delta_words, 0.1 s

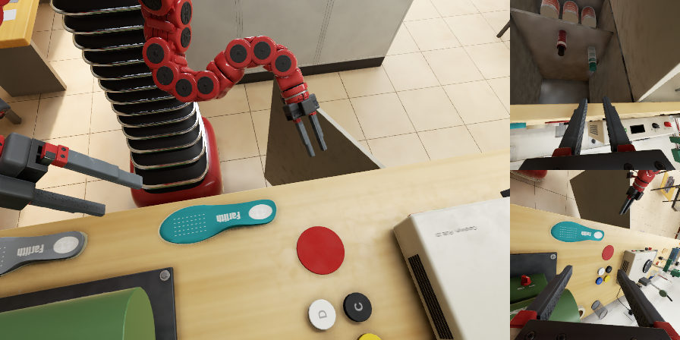R -191 400 164, 62 79 6, 76 -61 22, 80. L 175 693 422, 40 61 -69, 86 0 50, 27. Camera 1579, 1 89 46, 100 -2 0

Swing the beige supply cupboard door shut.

R right 0 L right 16 up 14 away 28 tipaway 2 cw 1 tipleft 1 close 27
